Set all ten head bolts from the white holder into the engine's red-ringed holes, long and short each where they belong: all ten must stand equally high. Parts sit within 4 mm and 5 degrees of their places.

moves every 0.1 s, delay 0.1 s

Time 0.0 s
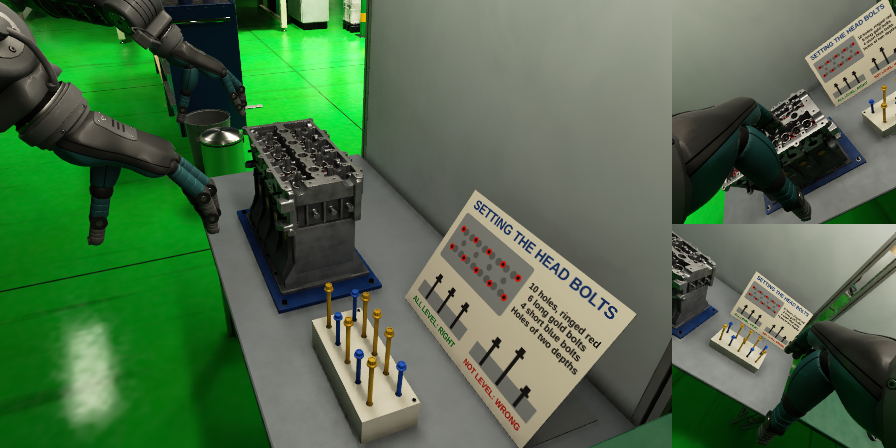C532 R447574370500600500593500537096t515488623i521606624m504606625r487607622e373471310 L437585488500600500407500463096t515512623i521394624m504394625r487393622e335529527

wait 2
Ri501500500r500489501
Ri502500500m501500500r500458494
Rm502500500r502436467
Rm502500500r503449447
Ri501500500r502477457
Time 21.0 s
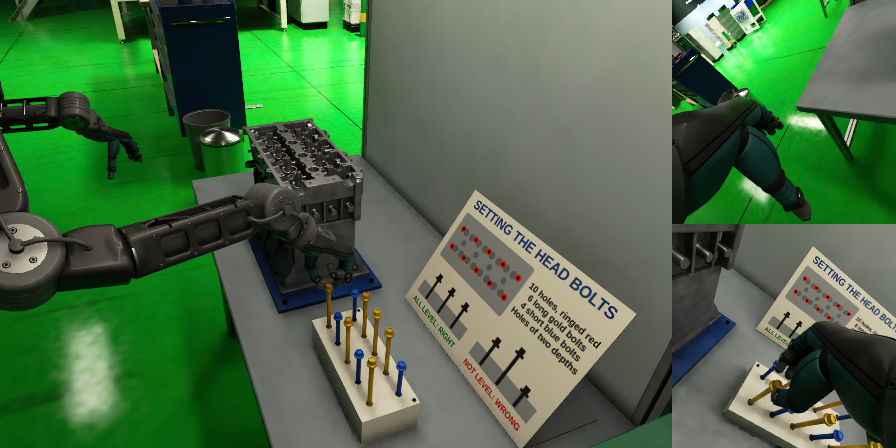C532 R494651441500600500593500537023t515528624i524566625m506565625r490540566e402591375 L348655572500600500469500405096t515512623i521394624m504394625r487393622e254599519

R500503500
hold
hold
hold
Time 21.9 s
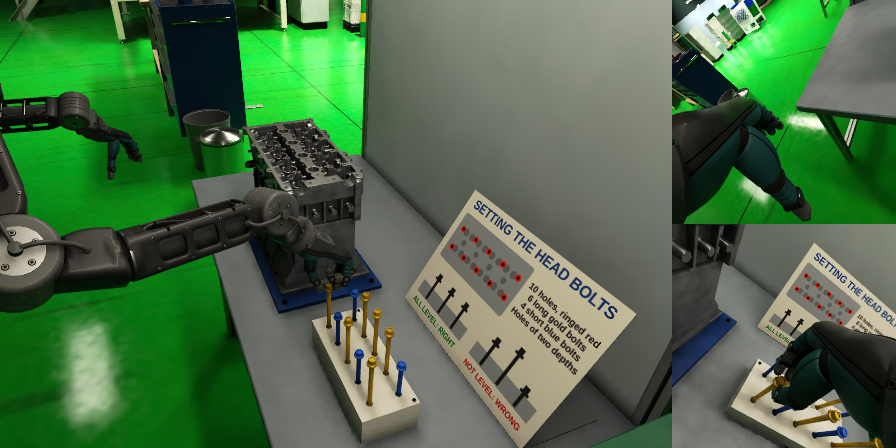C532 R494652440500600500593500537014t515532624i524561625m506562625r490540566e401591375 L348655572500600500469500405096t515512623i521394624m504394625r487393622e254599519

Rt500504500i500494500m500496500
Rt500504500i500494500m500496500
Rt500499500i500494500m500498500
Rt500504499i499497499m500498499
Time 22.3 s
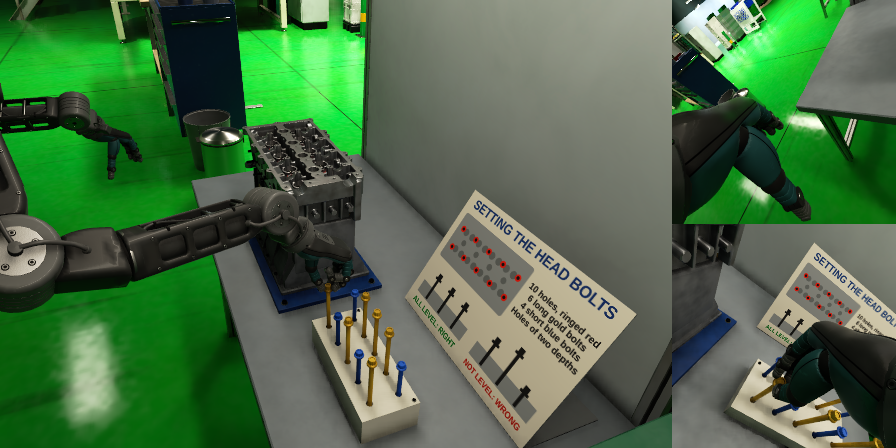C532 R494652440500600500593500537008t515535624i524556626m506558625r490540566e401591375 L348655572500600500469500405096t515512623i521394624m504394625r487393622e254599519

Rt501513495i498495497m500495497r500500498
Rt502518494i498495497m500495497r500500497
R500499500t502516494m500494497
R500497500t502515495i498493497m500492496r500500497
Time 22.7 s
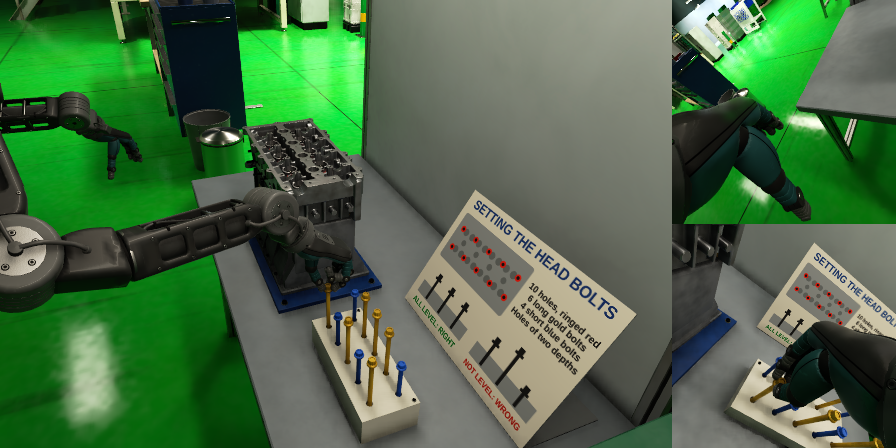C532 R494652440500600500593500537005t515536624i524555625m506558625r490540564e401591375 L348655572500600500469500405096t515512623i521394624m504394625r487393622e254599519

R500494500i498492497m500491496r500500497
R500491500
R500489500t502515495r500500497
R500489500t502516495m499490496
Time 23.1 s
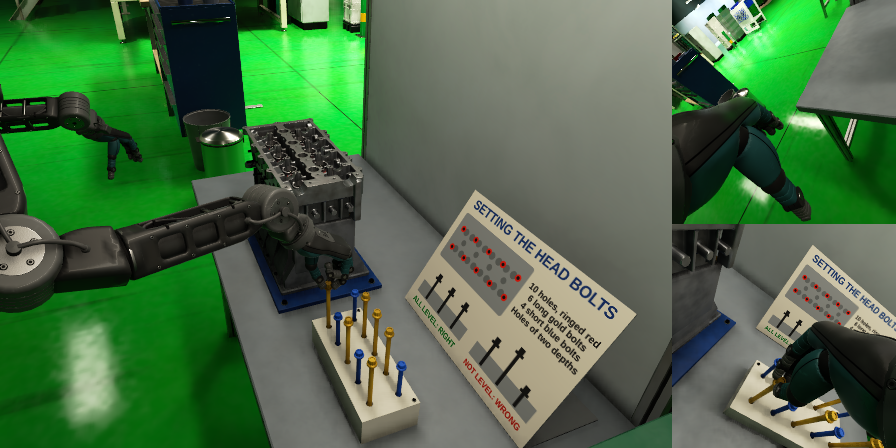C532 R494651440500600500593500537005t515537624i524555625m507558625r490540561e401591374 L348655572500600500469500405096t515512623i521394624m504394625r487393622e254599519

R500492500t502518493i498491496m499489495r500501497
R500495500t503520492i498490496m499488494
R500497500r500501498
Rr500501499
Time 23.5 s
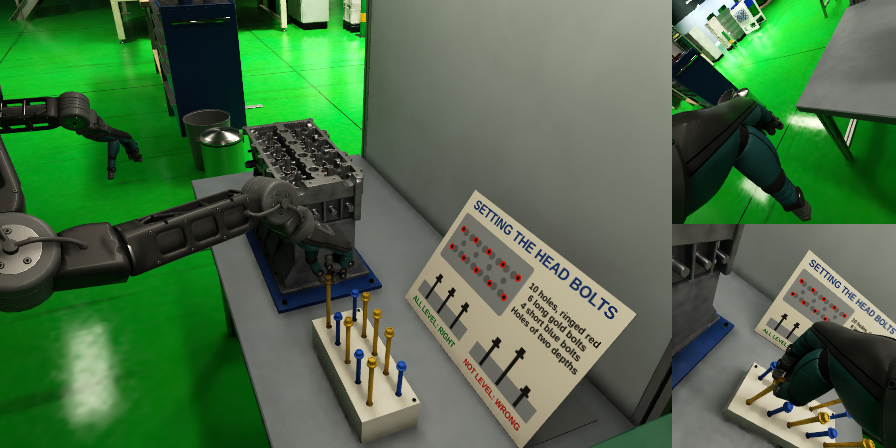C532 R494647440500600500593500537005t515537624i524554625m506558626r490541558e401590373 L348655572500600500469500405096t515512623i521394624m504394625r487393622e254599519

Rr500501499
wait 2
R500498500
R500495500e502495497
R500490500
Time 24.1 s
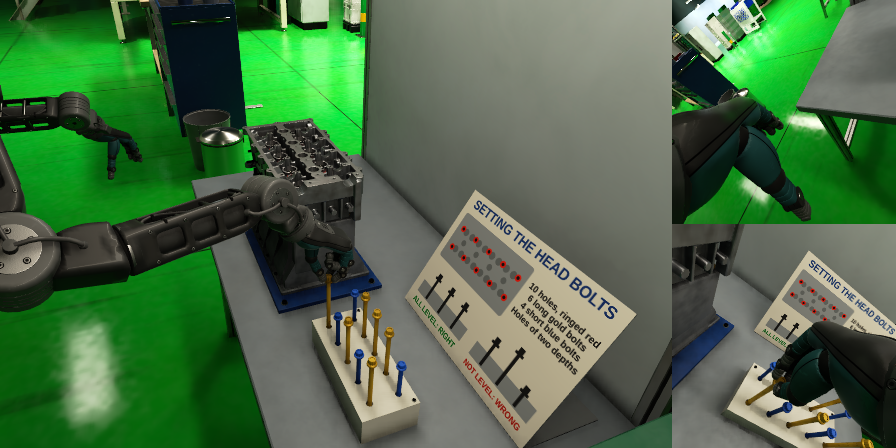C532 R494646440500600500593500537004t515537624i525554625m506558626r490542556e401590373 L348655572500600500469500405096t515512623i521394624m504394625r487393622e254599519

R500486500
R500483500
R499481500
R499479500
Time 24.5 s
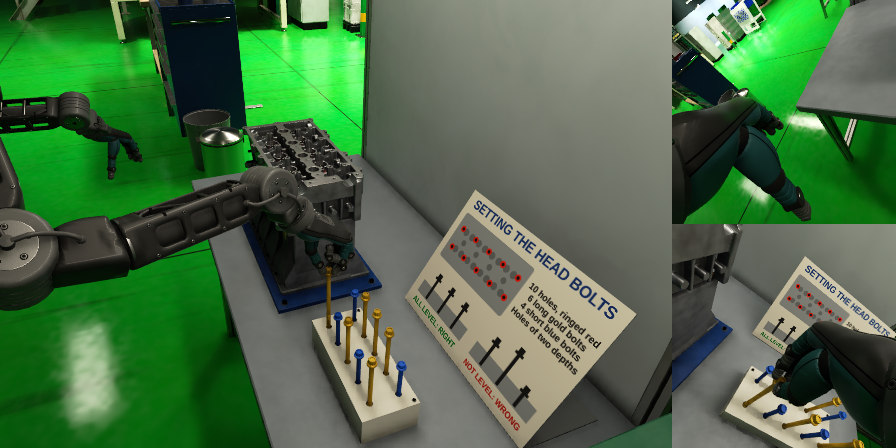C532 R494642440500600500593500537004t515537624i525554625m506558626r490542556e402588372 L348655572500600500469500405096t515512623i521394624m504394625r487393622e254599519

R499478500
R500477500
R500478500
R500480500
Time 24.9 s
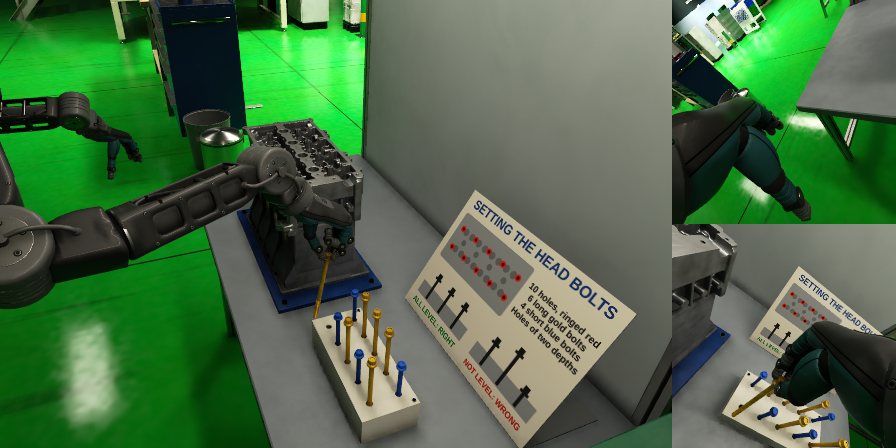C532 R493632440500600500593500537003t515538623i525555625m506558625r490542556e403586371 L348655572500600500469500405096t515512623i521394624m504394625r487393622e254599519

R501483500
R501488501
R501492500t504518493i497489495m499488493r500501499
hold
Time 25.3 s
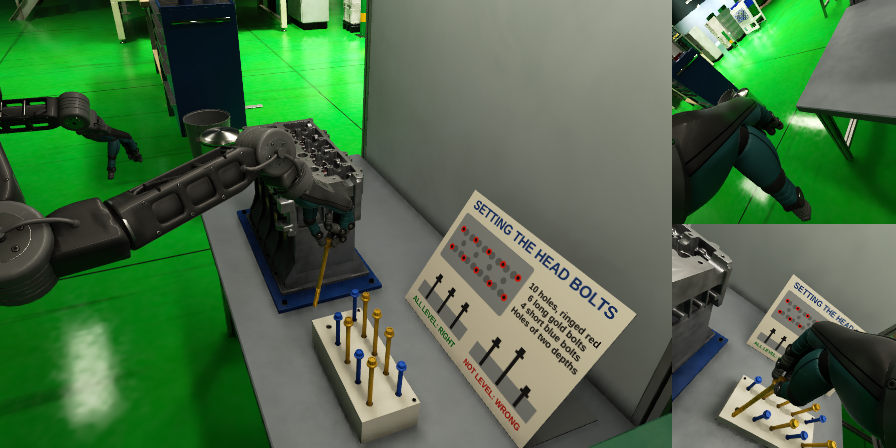C532 R494626440500600500593500537003t515538623i525555625m506558625r490542556e404584370 L348655572500600500469500405096t515512623i521394624m504394625r487393622e254599519

hold
hold
R500496501
R500492502
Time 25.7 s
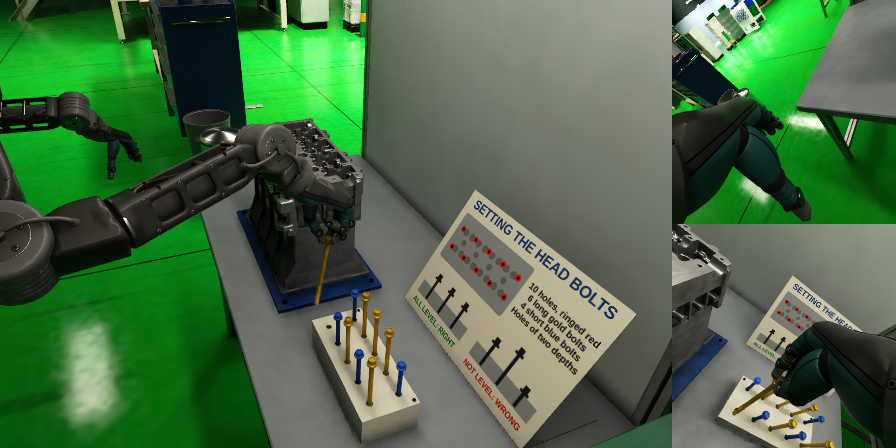C532 R494625440500600500593500537003t515538623i525555625m505557625r490543555e404584370 L348655572500600500469500405096t515512623i521394624m504394625r487393622e254599519

R500485504
R500479505e507493499
R501472508500500499500e510491500
R501468509
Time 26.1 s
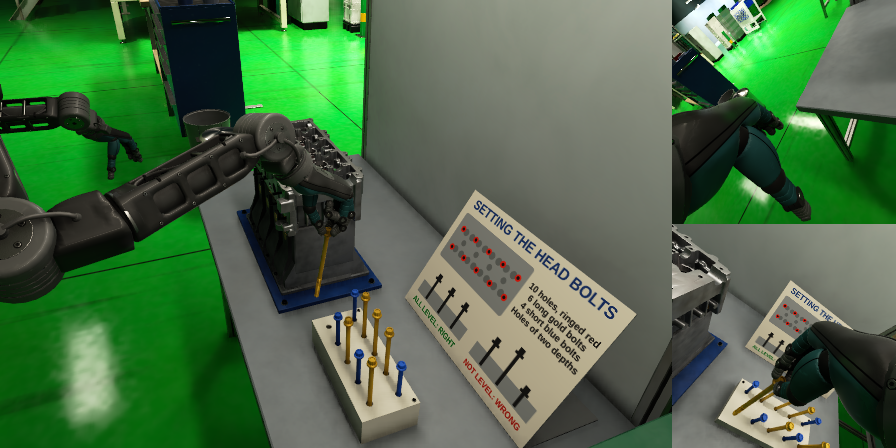C532 R493619442500600500593500537003t515538623i525555625m505557625r490543555e405583370 L348655572500600500469500405096t515512623i521394624m504394625r487393622e254599519

R500463511500500499500
R500460511500500498500
R500459510500500498500
R500458510500500498500e515488505
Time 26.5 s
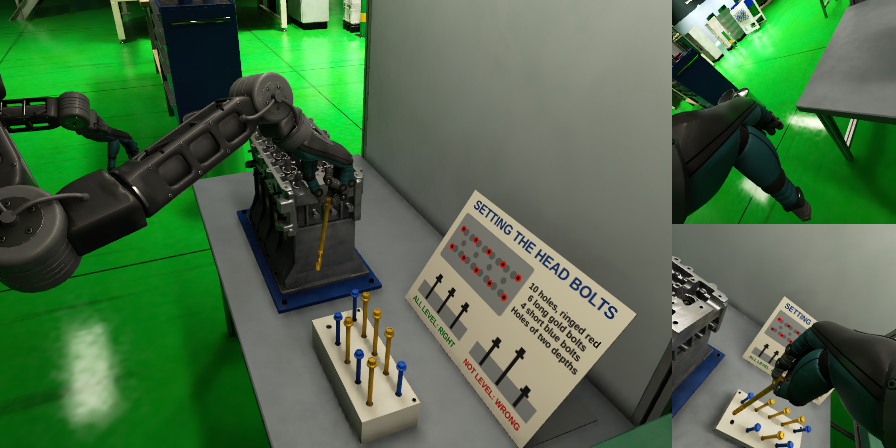C532 R494607445501600500593499537003t515538623i525555625m505557625r490543555e410580372 L348655572500600500469500405096t515512623i521394624m504394625r487393622e254599519

R500459511500500498500e516487506
R500461512500500497500e516488507
R500464516500500497500i496488495m500489494e518488510
R501467521499500497500
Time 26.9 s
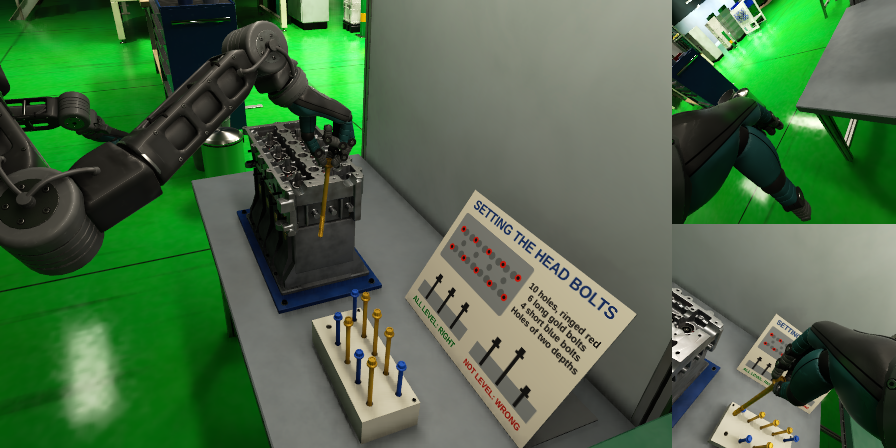C532 R494589450506600500593495537003t515538623i525555625m505557625r490543555e416575374 L348655572500600500469500405096t515512623i521394624m504394625r487393622e254599519

R502471527499500497500
R502477532500500497500
R502485536500500497500
R502491539500500497500
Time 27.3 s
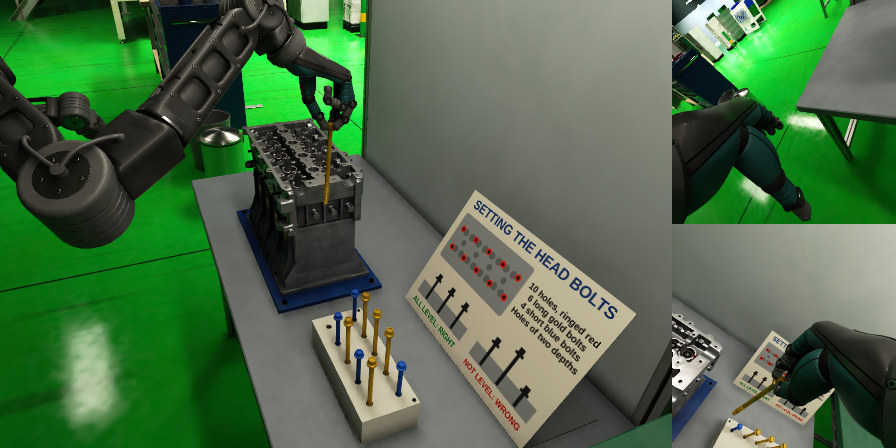C532 R494577460510600500593491537003t515538623i525555625m505557625r490543555e425569380 L348655572500600500469500405096t515512623i521394624m504394625r487393622e254599519

R503495540e520477517
R503496539501500498500
R503499540500499498500
R503500541500500497500
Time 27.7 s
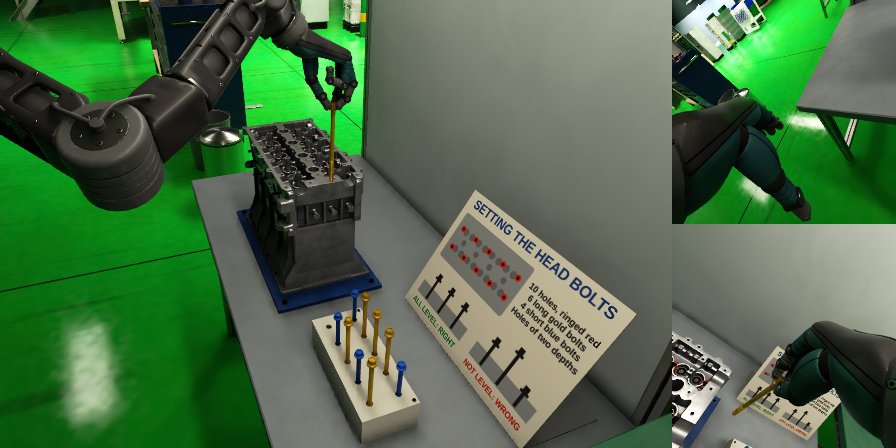C532 R495574476513599500592488537003t515538623i525555625m505557625r490543555e434560388 L348655572500600500469500405096t515512623i521394624m504394625r487393622e254599519

R503501540
R502500537
R502500530
R502499524
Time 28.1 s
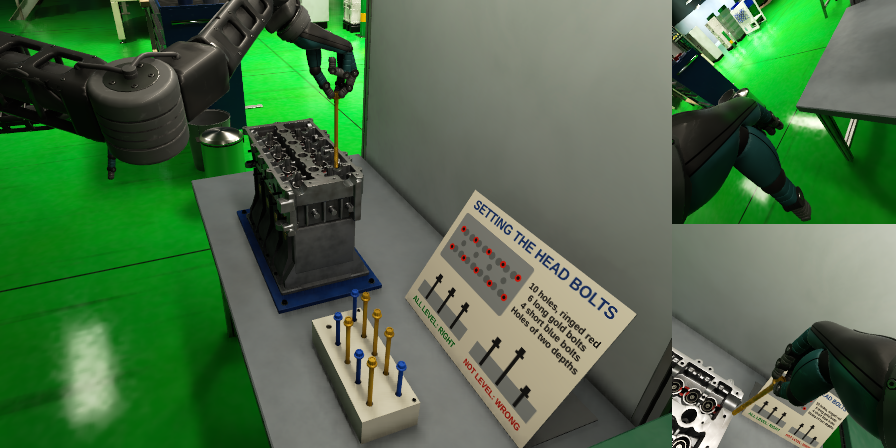C532 R497574492515599499592486537003t515538623i525555625m505557625r490543555e440550398 L348655572500600500469500405096t515512623i521394624m504394625r487393622e254599519

R501500516
R501500510
R500501505
hold
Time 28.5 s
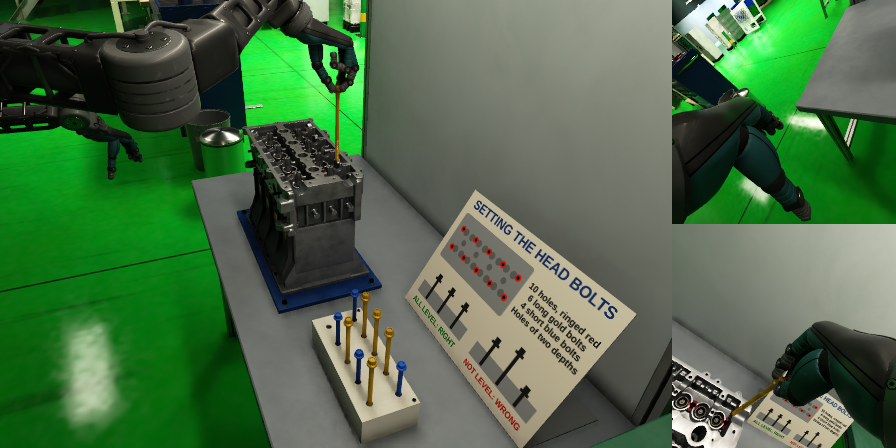C532 R497574500515599499592486537003t515538623i525555625m505557625r490543555e443543403 L348655572500600500469500405096t515512623i521394624m504394625r487393622e254599519

hold
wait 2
Rt503517494i496487495
Re499505501
hold
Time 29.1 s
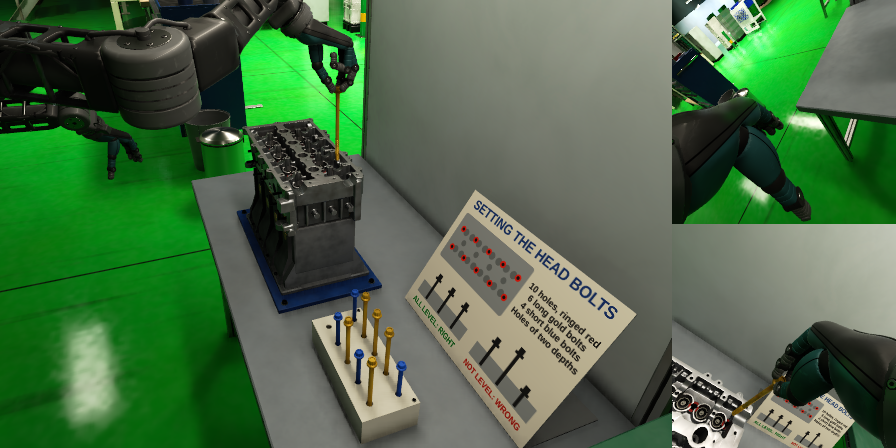C532 R497574500515599500592486537003t515538623i525555625m505557625r490543555e443543404 L348655572500600500469500405096t515512623i521394624m504394625r487393622e254599519

Re499509500
Re499510501 Le500499500
hold
Re499518503
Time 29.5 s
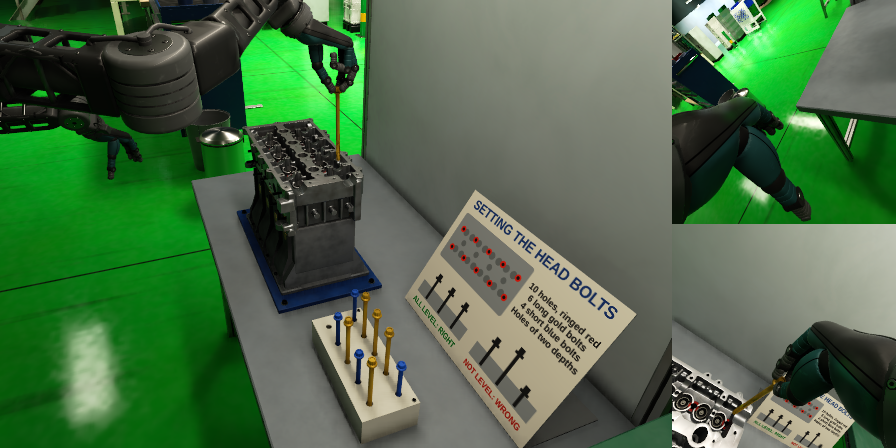C532 R497574500515599499592486537003t515538624i524555626m505557625r490543555e443545404 L348654572500600500469500405096t515512623i521394624m504394625r487393622e253600519

Re499519505
Re498521505
R500500500500500499500e497523505
Re497526510
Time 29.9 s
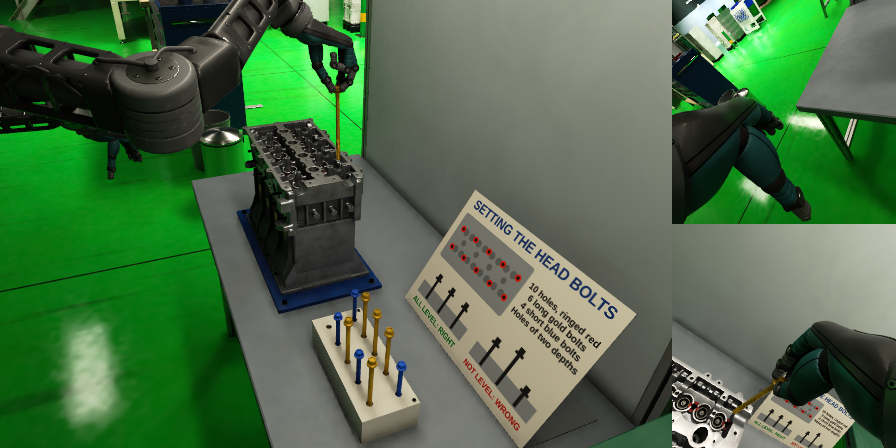C532 R497574500515599500592486537003t515538624i524555626m505557625r490543555e442552406 L348655572500600500469500405096t515512623i521394624m504394625r487393622e254599519

R500500500e496529513
Rt502519492m500492496e494532515
Re492534517
Re491532520
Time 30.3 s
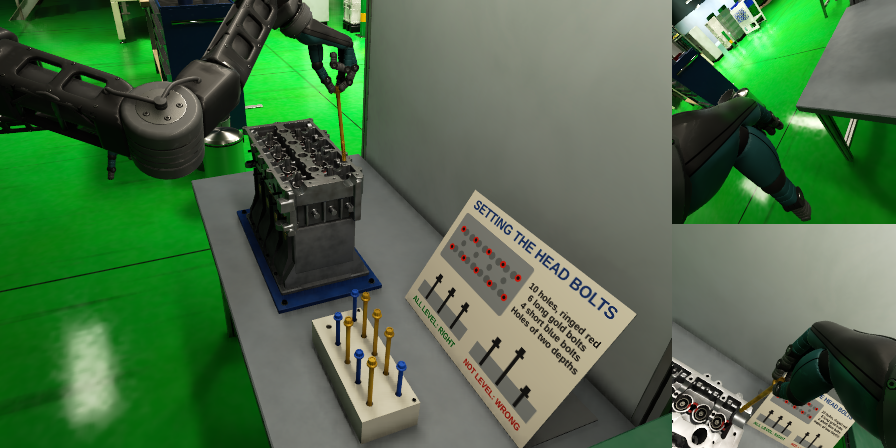C532 R497574500516599500592485537003t516537624i524554626m505555623r490543555e441564410 L348655572500600500469500405096t515512623i521394624m504394625r487393622e254599519

Re490530522
Re490527522
Re493518516
hold
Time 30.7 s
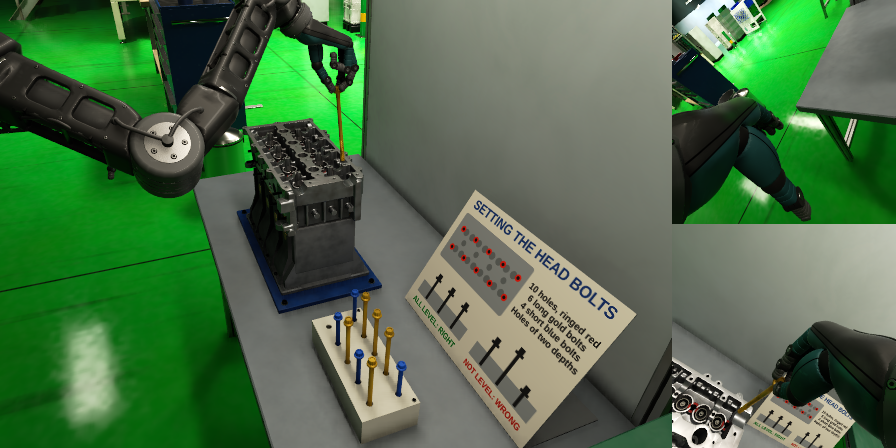C532 R497574500516599500592485537003t515538624i524555626m505555624r490543555e437577419 L348654572500600500469500405096t515512623i521394624m504394625r487393622e254599519

hold
hold
hold
R502500504
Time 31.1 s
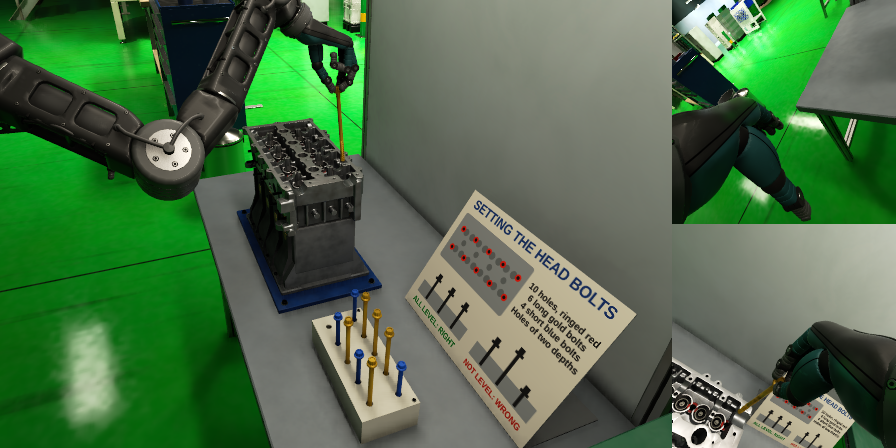C532 R497574500516599500592485537003t515538624i524555626m505555624r490543555e436579421 L348655572500600500469500405096t515512623i521394624m504394625r487393622e254599519

R505499508
R508499514t501518493i496486494m501493497
R510499519
R513499526
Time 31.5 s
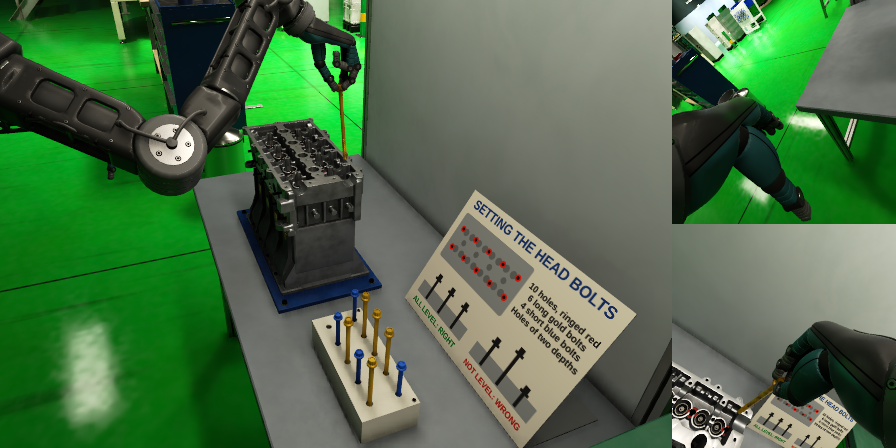C532 R499574503516599499592485537003t515538624i524555626m506555624r490543555e437577423 L348655572500600500469500405096t515512623i521394624m504394625r487393622e254599519

R516499530
R515499528
R512500523
R508500515
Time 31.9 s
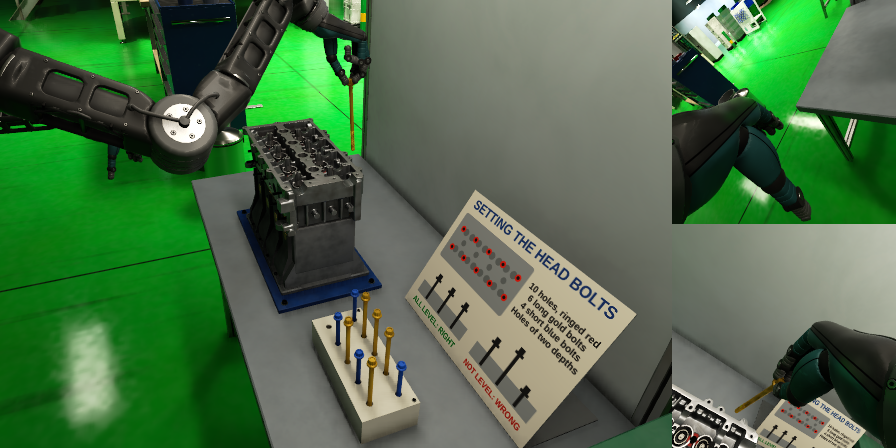C532 R505574514516599499592486537004t515537624i523555626m507555624r490543555e438573434 L348655572500600500469500405096t515512623i521394624m504394625r487393622e254599519

R505500510
R503499505
hold
hold
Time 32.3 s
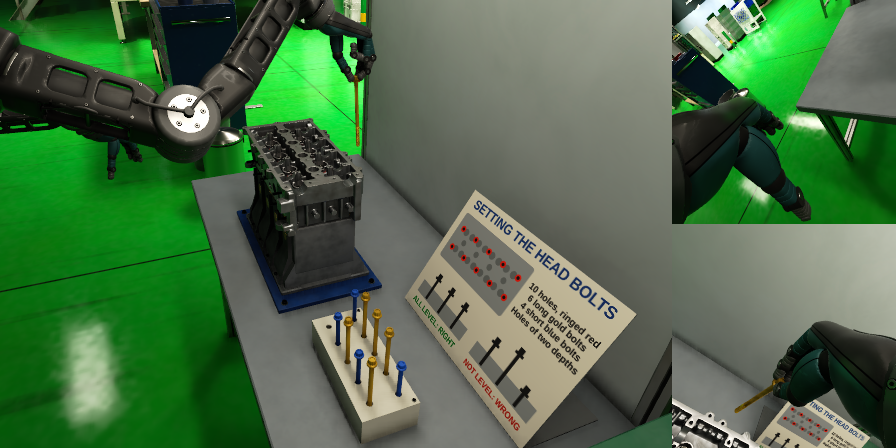C532 R507574519516599500592485537004t515537624i523555626m507555624r490543555e438572439 L348655572500600500469500405096t515512623i521394624m504394625r487393622e254599519

hold
R498500501
R495500503
R491500506
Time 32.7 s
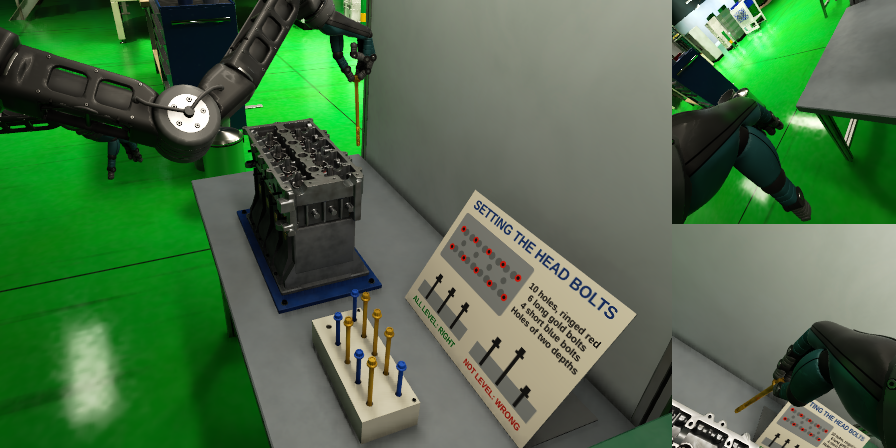C532 R507574519516599500592485537004t515537624i523555626m507555624r490543555e438572439 L348655572500600500469500405096t515512623i521394624m504394625r487393622e254599519

R488500509500500501500
R484499512
R480499514499500502500i498487494m499493497
R477499515499500502500
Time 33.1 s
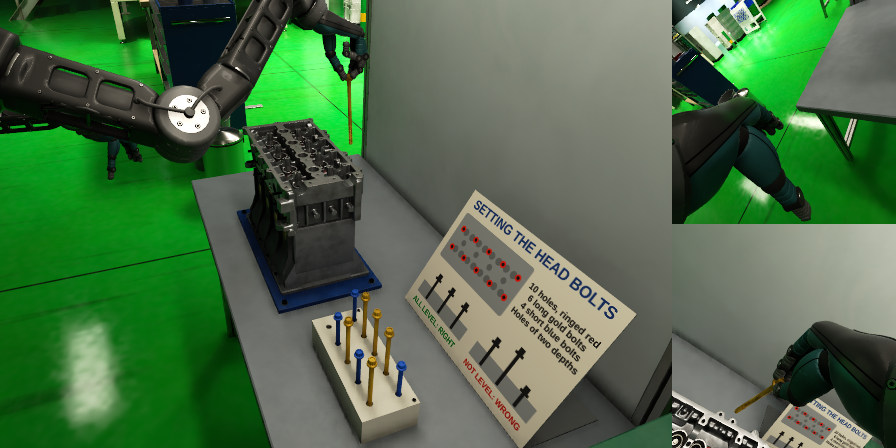C532 R503574522516599500592486537004t515537624i523555626m507555624r490543555e437573441 L348655572500600500469500405096t515512623i521394624m504394625r487393622e254599519

R476500517499500503500
R477499517
R477500517499500502500
R477502516
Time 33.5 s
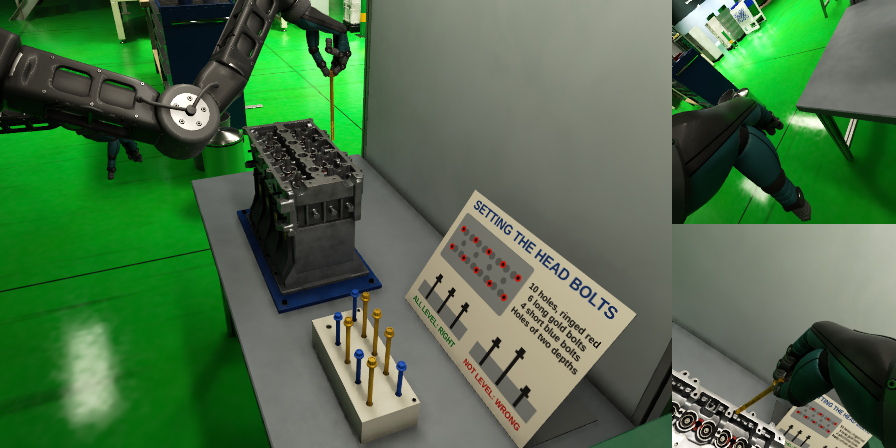C532 R493574529512599498592489537003t515537624i523555625m506555624r490543555e435574447 L348655572500600500469500405096t515512623i521394624m504394625r487393622e254599519

R478506516
R483512512500500501500
R489518508
R495519503
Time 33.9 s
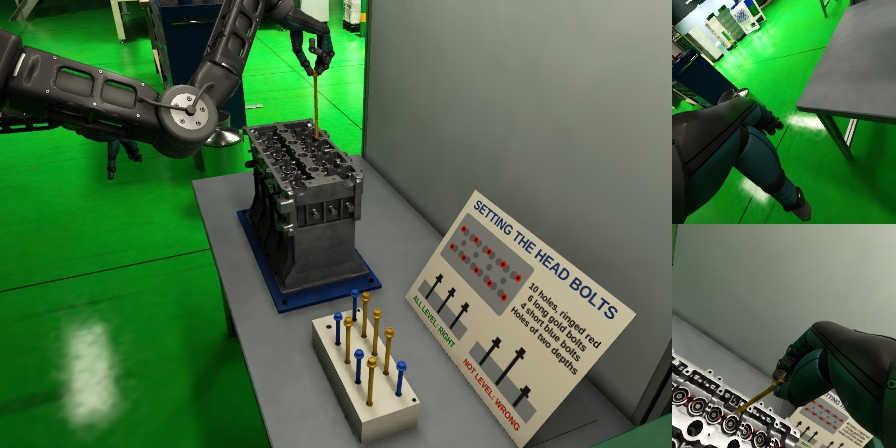C532 R484576535511599498592490537003t515537624i523554625m506555624r490543555e433576451 L348655572500600500469500405096t515512623i521394624m504394625r487393622e254599519

R498517501
R500512500
R500508500
R500503500
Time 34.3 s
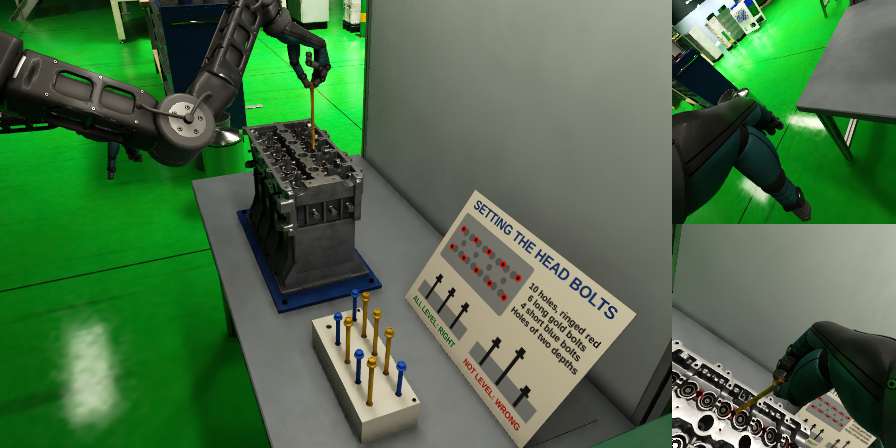C532 R483583536511599498593491537003t515537624i523554625m506555624r490543555e432579450 L348655572500600500469500405096t515512623i521394624m504394625r487393622e254599519

R500501500
hold
hold
R501503501
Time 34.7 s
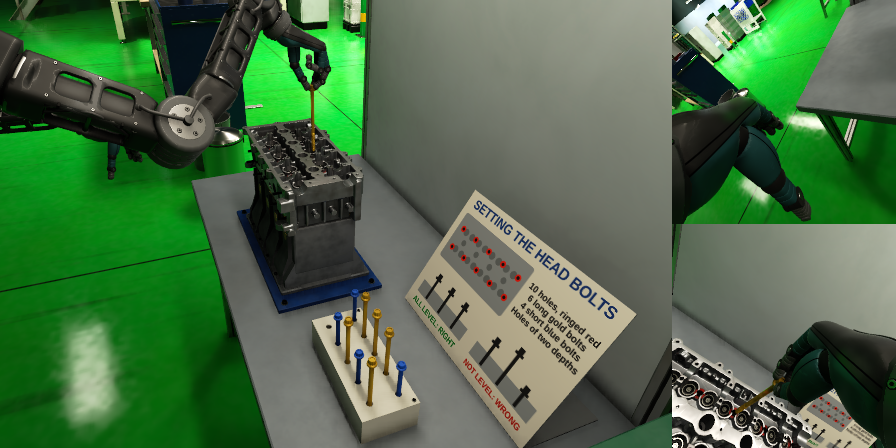C532 R483584536511599498592491537003t515537624i523554625m506555624r490543555e432579449 L348655572500600500469500405096t515512623i521394624m504394625r487393622e254599519

R501506502
R500508501
R500508500
R501508500
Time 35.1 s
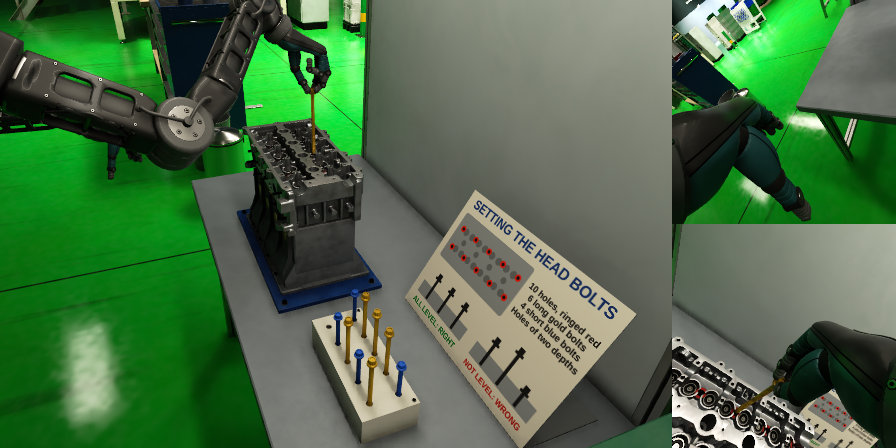C532 R483587536511599498593491537003t515537624i523554625m506555624r490543555e431580449 L348655572500600500469500405096t515512623i521394624m504394625r487393622e253599519

R501507500
R501507500e501500496
R500508500
R501509499
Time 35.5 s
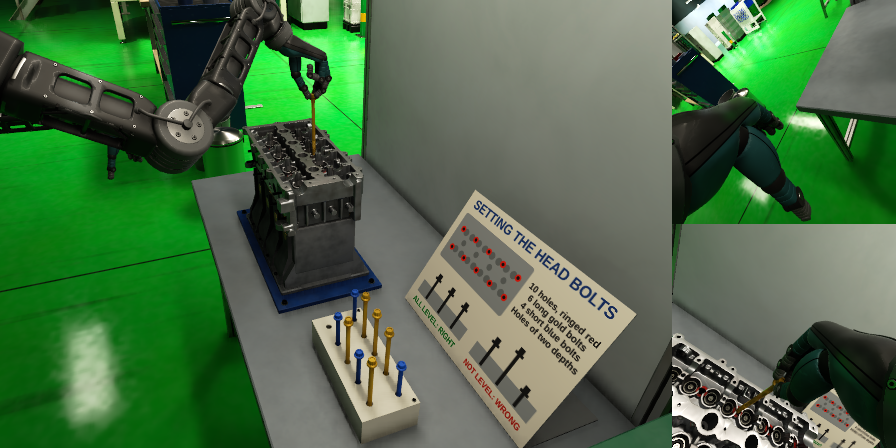C532 R483590536511599498593491537003t515537624i523554625m506555624r490543555e431581448 L348654572500600500469500405096t515512623i521394624m504394625r487393622e254599519

R500508500
R500504500
hold
hold
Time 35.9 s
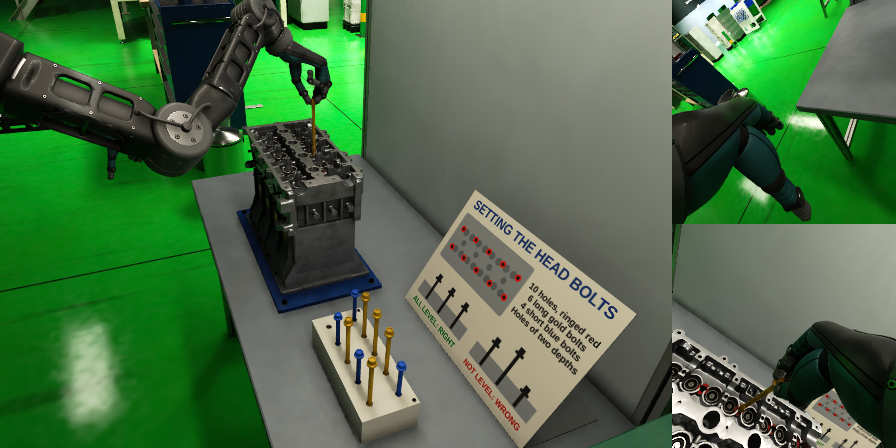C532 R483593536511599498592491537003t515537624i523554625m506555624r490543555e431582447 L348655572500600500469500405096t515512623i521394624m504394625r487393622e254599519

R500502500
R500505500
R500508500
R500510500
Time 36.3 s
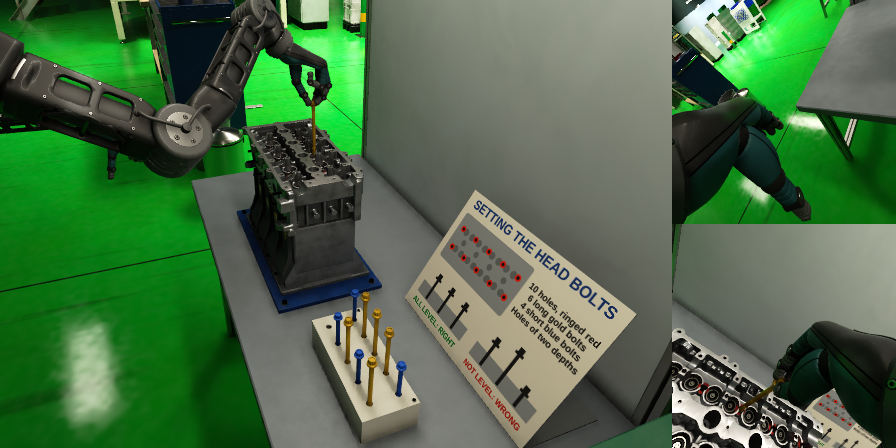C532 R483594536511599498593491537003t515537624i523554625m506555624r490543555e431582447 L348655572500600500469500405096t515512623i521394624m504394625r487393622e254599519

R500511500
R500511500
R500509500
R500506500
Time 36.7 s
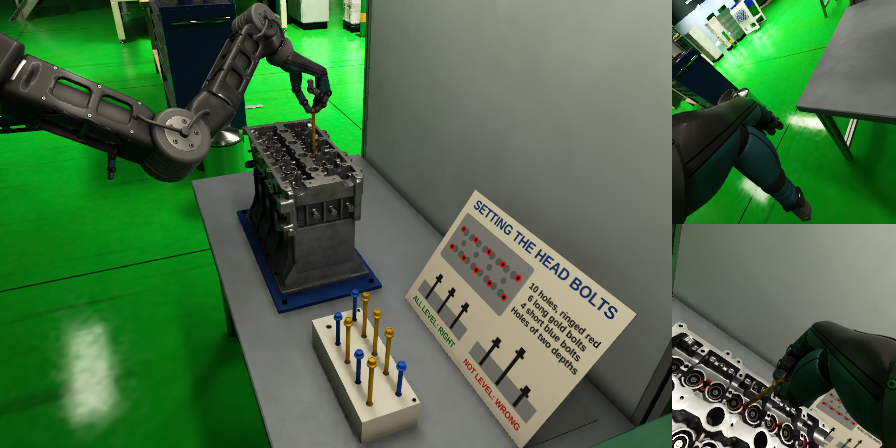C532 R483598536511599498592491537003t515537624i523554625m506555624r490543555e430584446 L348655572500600500469500405096t515512623i521394624m504394625r487393622e254599519

R500503500
hold
hold
Rt501519493m500494498
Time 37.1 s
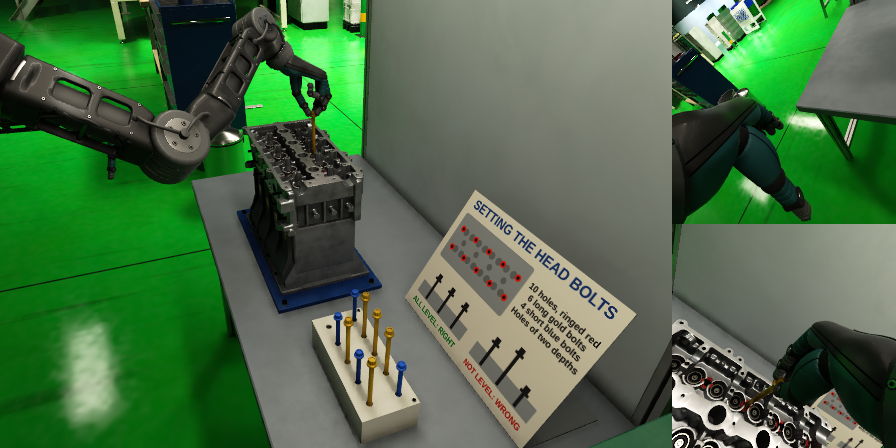C532 R483600536511599498593491537003t515537624i523554625m506555624r490543555e430584445 L348655572500600500469500405096t515512623i521394624m504394625r487393622e254599519

hold
R500501500
R500503500
R500505500
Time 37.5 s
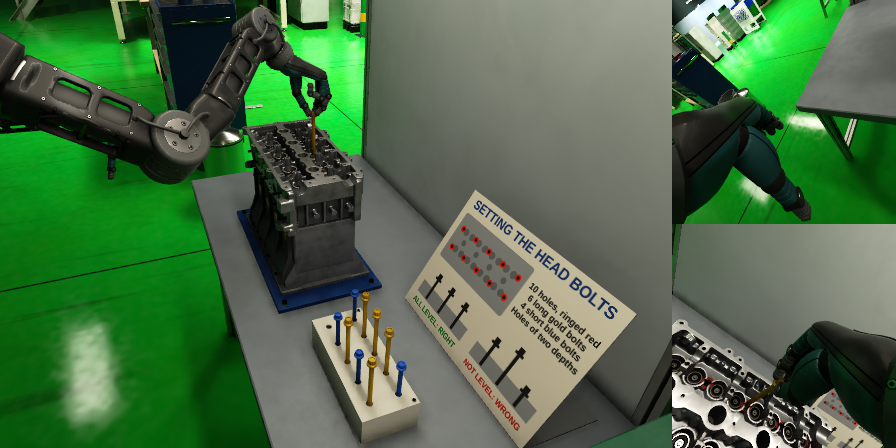C532 R483600536511599498592491537003t514537624i523554625m506556624r490543555e430584445 L348655572500600500469500405096t515512623i521394624m504394625r487393622e254599519

R500505500
R500505500
R500504500
hold
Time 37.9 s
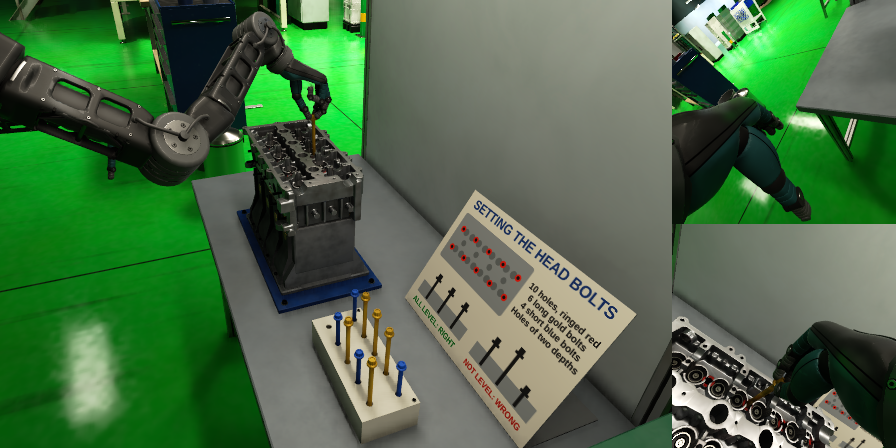C532 R483602536511599498592491537003t514537624i523554625m506556624r490543555e429585445 L348655572500600500469500405096t515512623i521394624m504394625r487393622e254599519

hold
Rt503520492i498488495
hold
R500500500
R499503500
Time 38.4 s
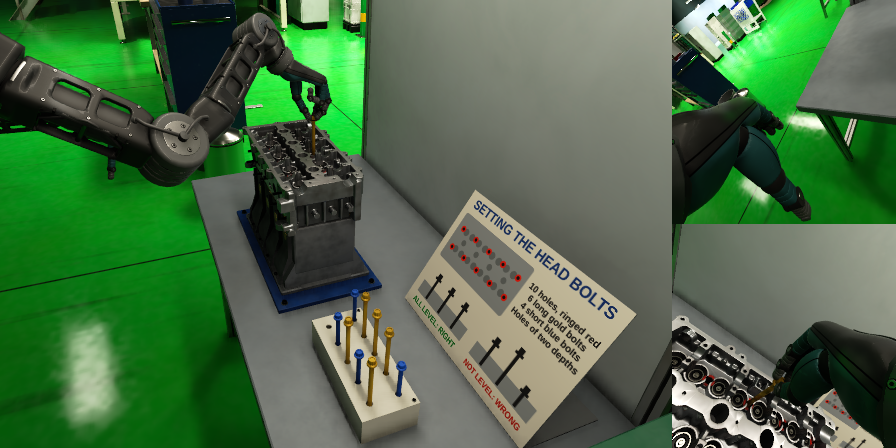C532 R483602536511599498592491537003t514537624i524554625m506556625r490543555e429585445 L348655572500600500469500405096t515512623i521394624m504394625r487393622e254599519

R499506500
R499507500
R500507500
R500507501
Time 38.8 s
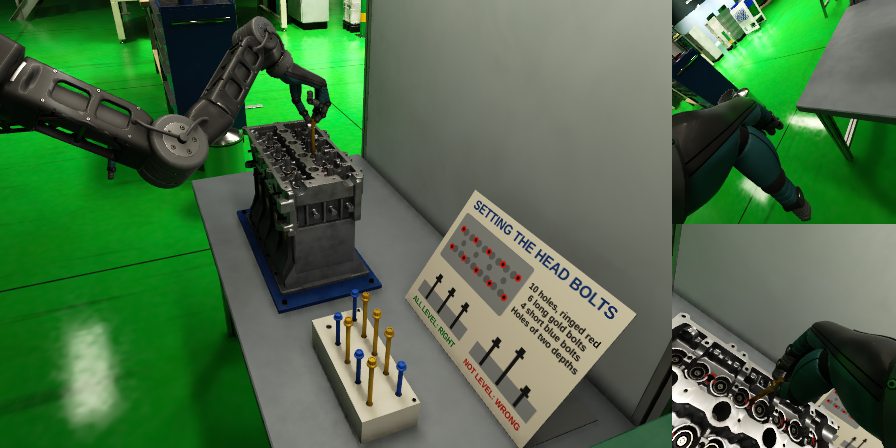C532 R483604536511599498593491537003t514538624i524554625m506556625r490543555e429586444 L348655572500600500469500405096t515512623i521394624m504394625r487393622e254599519

R500507500
hold
R500501500
hold
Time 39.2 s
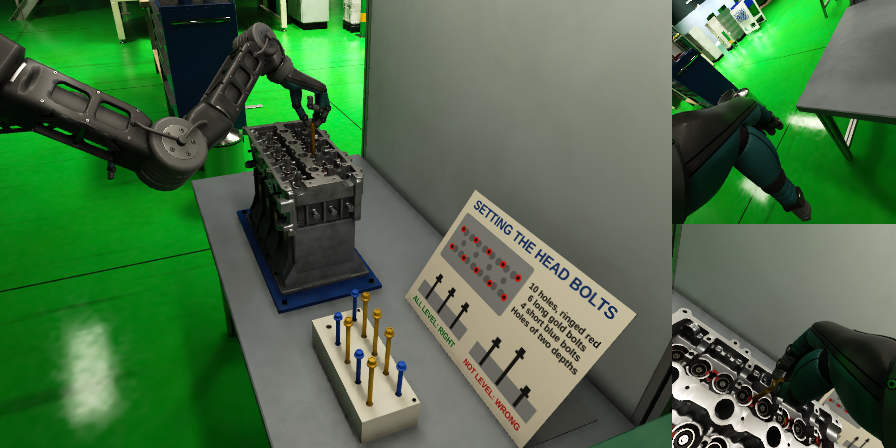C532 R483607536511599498592491537003t514538624i524554625m506556625r490543555e428587444 L348655572500600500469500405096t515512623i521394624m504394625r487393622e254599519

hold
R500500500t502515495i498491497m500495498
Rt501505498i499497499m500498499
Rt500499500i500501500m500501500
Rt500497500i500503500m500503500
